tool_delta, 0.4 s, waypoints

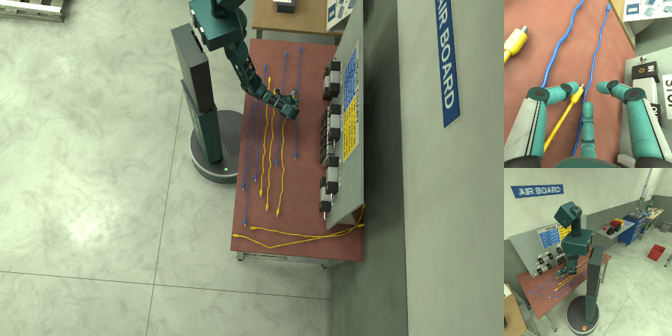R 296 2081 1099, 41 56 71, 89 -40 -20, 34, tips 0 -26 153, 22 12 153, -22 13 152. Base. Camera 2122, 3 95 30, 100 -3 0

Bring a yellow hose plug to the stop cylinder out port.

R499499501512510488501t500501500i500500500m500500500 B500500500
